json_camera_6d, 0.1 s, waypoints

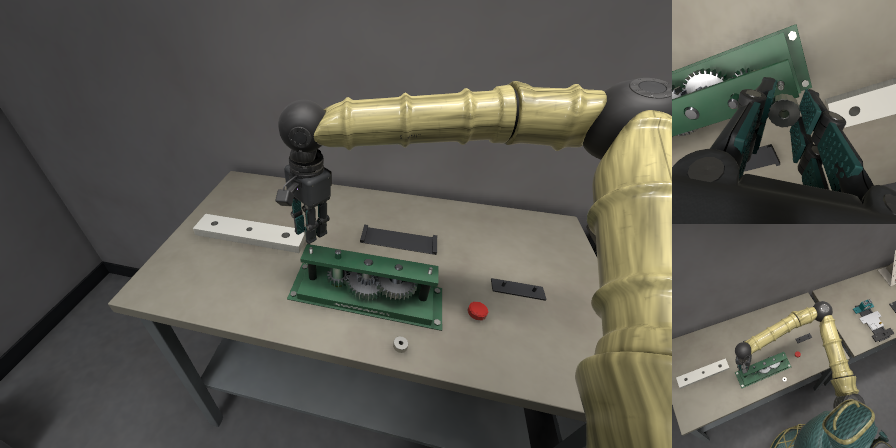R -55 7 714, 0 75 66, -66 -50 56, 27. Base. Head -14 40. Camera 647, 0 -76 -65
{"arm": {"position": [-0.055, 0.007, 0.714], "rotation": [-0.751, 0.435, -0.497, -0.661, -0.498, 0.562], "gripper": 0.027}, "base": [0.000, 0.000, 0.000], "head": [-0.253, 0.703]}

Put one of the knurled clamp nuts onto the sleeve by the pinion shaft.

{"arm": {"position": [-0.054, 0.012, 0.718], "rotation": [-0.754, 0.432, -0.495, -0.657, -0.494, 0.569], "gripper": 0.000}, "base": [0.000, 0.000, 0.000], "head": [-0.251, 0.703]}
